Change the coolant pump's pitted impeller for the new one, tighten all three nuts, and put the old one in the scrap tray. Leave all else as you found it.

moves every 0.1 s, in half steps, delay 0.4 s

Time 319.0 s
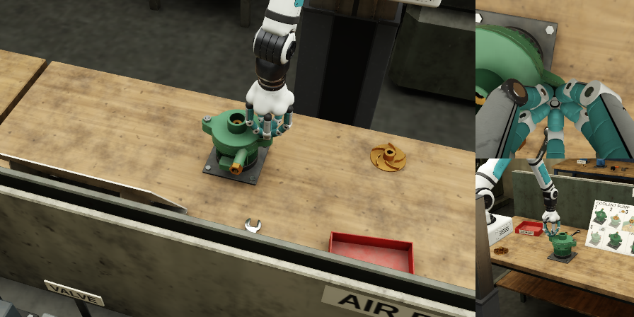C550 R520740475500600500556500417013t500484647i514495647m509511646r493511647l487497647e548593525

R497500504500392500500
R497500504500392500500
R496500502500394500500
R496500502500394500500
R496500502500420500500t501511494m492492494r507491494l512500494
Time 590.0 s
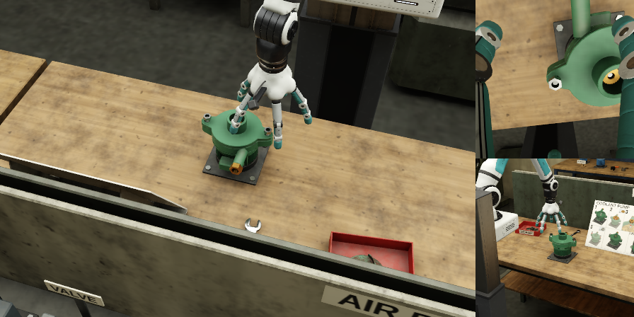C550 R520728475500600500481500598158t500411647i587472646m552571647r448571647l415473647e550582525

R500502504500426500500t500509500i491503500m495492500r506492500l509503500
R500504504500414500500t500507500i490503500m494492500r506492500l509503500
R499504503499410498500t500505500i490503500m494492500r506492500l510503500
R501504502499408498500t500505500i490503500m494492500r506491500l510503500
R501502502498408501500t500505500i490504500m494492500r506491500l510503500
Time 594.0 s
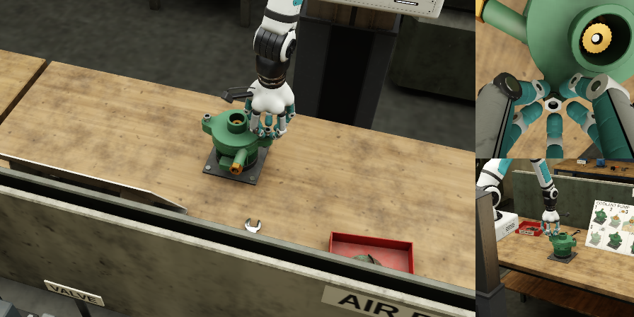C550 R520739476500600500566500575027t500478647i521493647m512517646r487517646l479493647e546588518

R499498503499514498500t500504500i495501500m497496500r503495500l505502500
R501498502499548498500t500500499m500500499r500499499l500500499
R501500502500586500500t500505497i494502497m496495497r504494496l506502497
R501500502500604500500t500509495i490504494m493492494r507490493l510503494
R501500502500606500500t500511494i487505491m491489492r509488491l513504492
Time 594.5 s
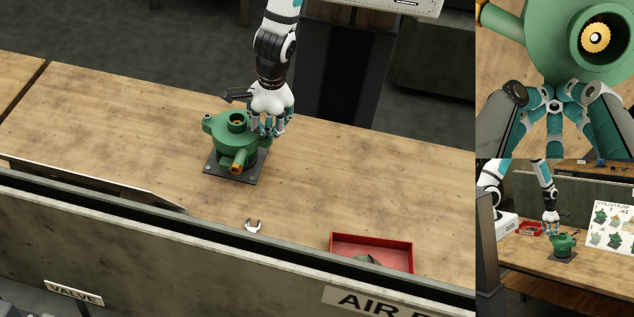C550 R520740475500600500570500571016t500485648i515495647m509513647r490514648l484495647e546588518

R501498502500606500500r509488492l512504493
R500498500500606500500
R500498500500606500500i488505493m490491493l511503494
R501496502500606500500
R501498502500606500500
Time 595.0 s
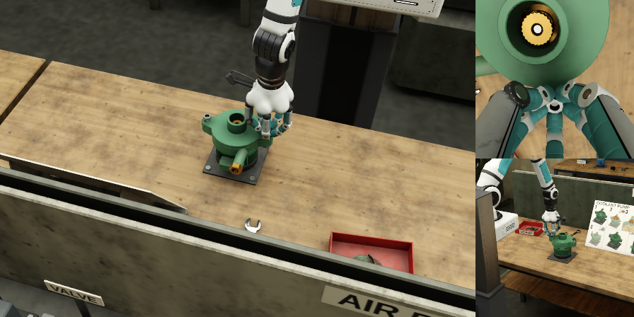C550 R520740475500600500600500505014t500486647i513495647m510512647r491512647l486496646e546588518

R500498500500606500500
R500496500500606500500
R500498500500606500500
R500498500500606500500i488506493m489491493r510490493
R500498500498608501500
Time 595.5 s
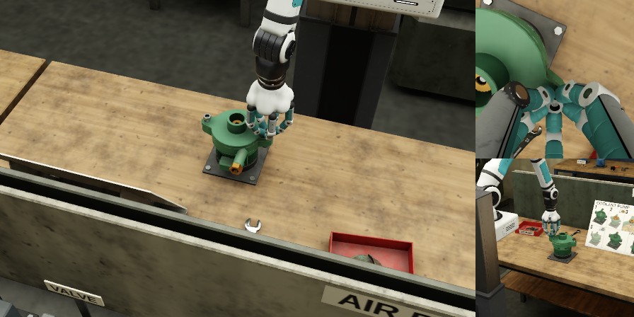C550 R520740475500600500559500419013t500487647i513495647m510511646r490512647l486496646e546588518

R498498501498608501500
R499496503500606500500
R498496501500606500500t500509495r511490492l511502494
R498498501500606500500
R499496503498606501500
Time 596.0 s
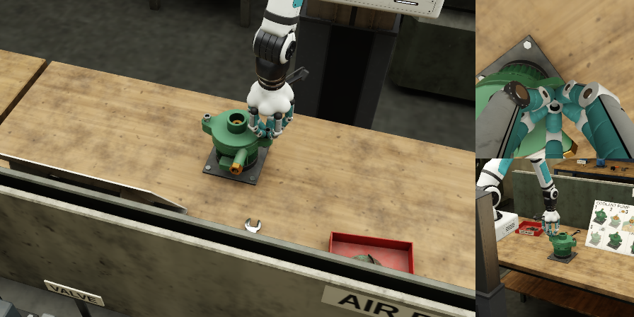C550 R520740475500600500464500407013t500487647i513496647m509512647r490512647l486495646e546589518

R499496503498606501500
R499498503500606500500
R499498503500606500500
R499498503500606500500i488505492m489491492r512490492l511503494
R499498503500606500500
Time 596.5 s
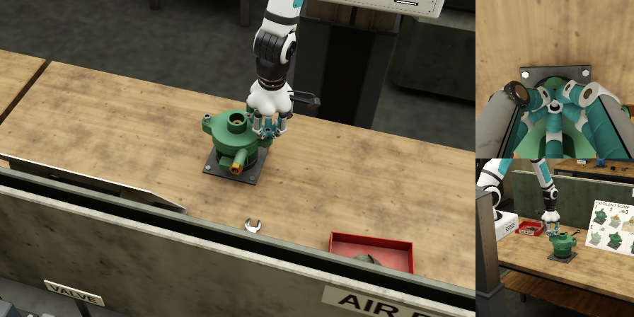C550 R520740475500600500402500480014t500487647i513496647m509512647r490512647l487495646e546588518

R499498503500606500500
R499498503498606501500
R499496503498606501500
R500496504500606500500
R501498502500606500500
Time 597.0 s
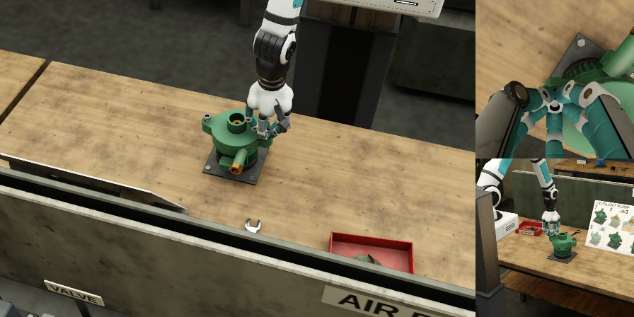C550 R520740475500600501430499571014t500487647i513496646m509512647r491512647l487495646e546589517

R501498502500580500500
R501496502500536500500
hold
Rt500508496m488492492l510504495
Ri489505493m490491493r511490492
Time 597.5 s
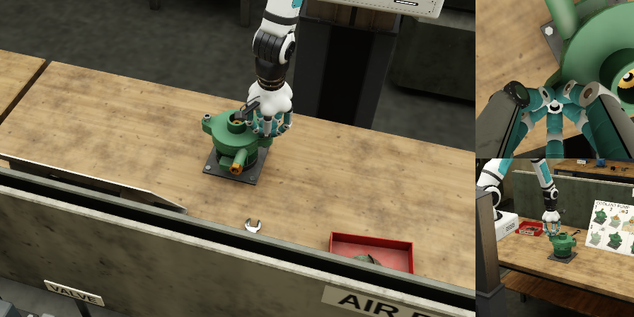C550 R520740475500600500522500598014t500487647i513496646m509512647r491513647l487495646e546589518

Rt500504498i494502497m494496497r505495497l505502498
R501498502500498500500t500500499i499500500m500499500r500500501l500500499
R501498502500494500500t500499500i501500500m501500500r500501500
R501498502500488500500m500500499r500501499l499500499
R501498502498462501500t500499500i501500499m500501499r500501499l499500500
R499498503498424501500m500501499r499501499l498499500
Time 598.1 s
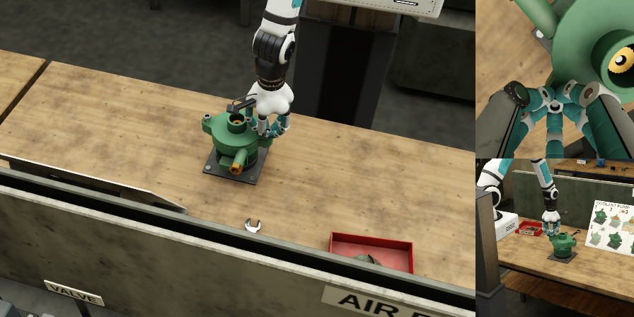C550 R520740475500600500537500593015t500486647i514496647m510512647r490513648l486495647e546589518

R499498503500402500500t500494499i505498499m503504499r497504499l495498500
R499498503500396500500t500493500i506498500m503505500l493498500
R499498503500394500500t500495500i505498500m502504500l495499500
R500498504500394500500l498500500
R499500503500394500500
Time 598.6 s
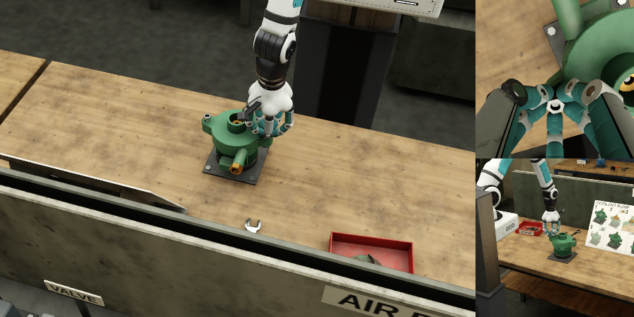C550 R520740475500600500496500600019t500484647i516495646m511514646r489515647l484494646e546588518

R499500503500394500500
R501500502500394500500
R501498502500394500500
R501498502500394500500
R499498503500394500500
